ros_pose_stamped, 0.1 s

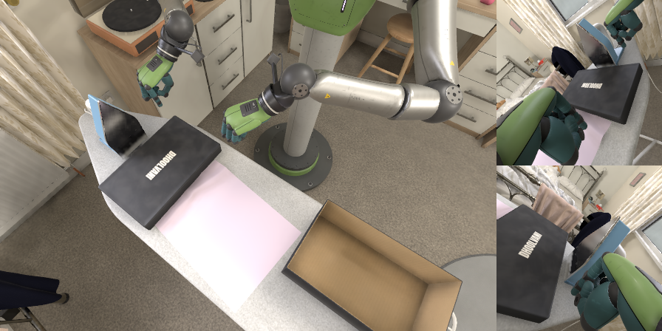R 589 -293 992, 20 -5 -98, 94 -27 20, 0, tips 21 44 80, 18 47 124, 6 44 74, -10 40 66, -22 39 60. L 595 -20 1024, 14 -16 -98, -67 71 -21, 0, tips 21 -44 80, 18 -48 125, 6 -44 74, -10 -40 66, -22 -39 59. Camera 900 217 1588, -39 -25 -89, -51 86 -2
right_pose: {position: {x: 0.5894, y: -0.2933, z: 0.9920}, orientation: {x: 0.794, y: 0.599, z: 0.063, w: 0.081}}
right_gripper: {position: 0.0000}
right_thumb: {thumb_x: 0.0207, thumb_y: 0.0438, thumb_z: 0.0803}
right_index: {index_x: 0.0177, index_y: 0.0475, index_z: 0.1245}
right_middle: {middle_x: 0.0059, middle_y: 0.0440, middle_z: 0.0740}
right_ring: {ring_x: -0.0098, ring_y: 0.0399, ring_z: 0.0662}
right_little: {little_x: -0.0219, little_y: 0.0386, little_z: 0.0598}
left_pose: {position: {x: 0.5945, y: -0.0204, z: 1.0236}, orientation: {x: -0.367, y: 0.924, z: -0.100, w: 0.038}}
left_gripper: {position: 0.0000}
left_thumb: {thumb_x: 0.0211, thumb_y: -0.0438, thumb_z: 0.0803}
left_index: {index_x: 0.0175, index_y: -0.0483, index_z: 0.1247}
left_middle: {middle_x: 0.0062, middle_y: -0.0438, middle_z: 0.0745}
left_ring: {ring_x: -0.0101, ring_y: -0.0402, ring_z: 0.0658}
left_little: {little_x: -0.0222, little_y: -0.0389, little_z: 0.0594}

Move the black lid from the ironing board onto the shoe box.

right_pose: {position: {x: 0.5890, y: -0.2963, z: 0.9703}, orientation: {x: 0.795, y: 0.598, z: 0.063, w: 0.081}}
right_thumb: {thumb_x: 0.0209, thumb_y: 0.0443, thumb_z: 0.0805}
right_index: {index_x: 0.0175, index_y: 0.0480, index_z: 0.1245}
right_middle: {middle_x: 0.0059, middle_y: 0.0440, middle_z: 0.0738}
right_ring: {ring_x: -0.0098, ring_y: 0.0399, ring_z: 0.0661}
right_little: {little_x: -0.0221, little_y: 0.0385, little_z: 0.0596}
left_pose: {position: {x: 0.6048, y: -0.0456, z: 0.9882}, orientation: {x: -0.369, y: 0.923, z: -0.102, w: 0.039}}
left_thumb: {thumb_x: 0.0215, thumb_y: -0.0441, thumb_z: 0.0802}
left_index: {index_x: 0.0177, index_y: -0.0482, index_z: 0.1248}
left_middle: {middle_x: 0.0066, middle_y: -0.0432, middle_z: 0.0747}
left_ring: {ring_x: -0.0102, ring_y: -0.0402, ring_z: 0.0657}
left_little: {little_x: -0.0221, little_y: -0.0389, little_z: 0.0593}
